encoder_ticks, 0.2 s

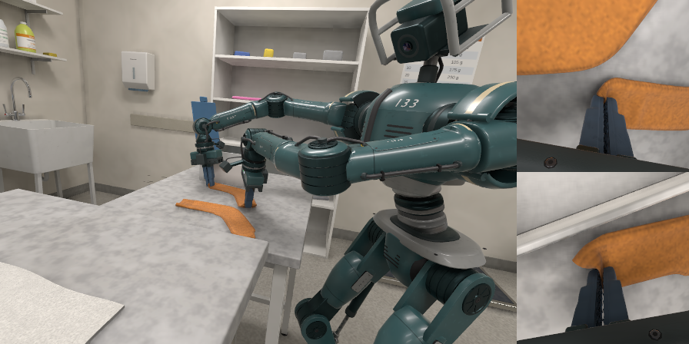R joints 98 49 -121 66 -65 78 -47, 512 -385 878, -17 11 -98, -82 53 21, 4. L joints 75 -9 -86 73 76 -79 82, 403 -181 880, 0 -22 -98, 0 -98 22, 2. Torso joints 385. Base. Camera 558 571 1177, -22 -94 -25, -97 21 9
3166,2601,666,2795,1305,2939,1513,4,2898,1943,1066,2884,2910,1149,2977,2,385,0,0,2048

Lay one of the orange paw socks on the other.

3203,2601,676,2813,1302,2979,1515,0,2914,1981,1101,2947,2916,1142,3018,0,385,0,0,2048
